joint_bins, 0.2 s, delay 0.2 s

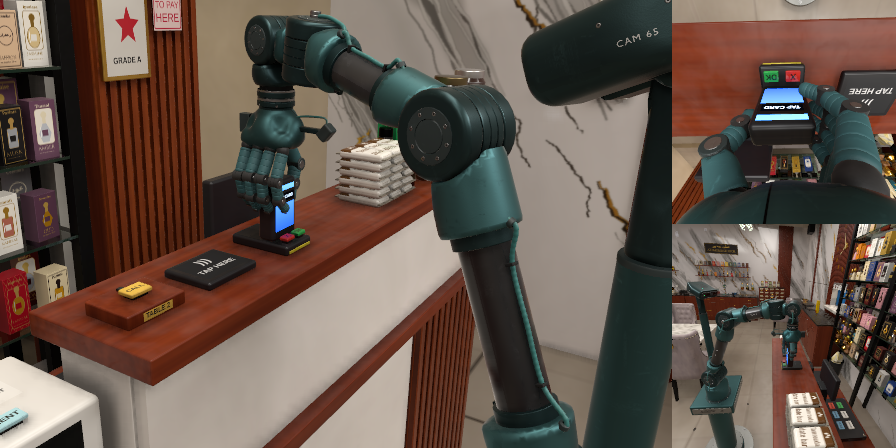R joints 17 17 66 0 97 -107, 518 -148 88, 0 0 -100, 0 100 0, 61, tips 0 -42 144, 35 24 145, 12 37 147, -12 37 147, -35 25 146. Camera -76 679 386, 47 -82 -32, -86 -51 3

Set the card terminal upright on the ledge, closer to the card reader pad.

128 128 128 128 128 128 125 128 115 130 128 128 128 128 138 129 128 138 130 128 128 128
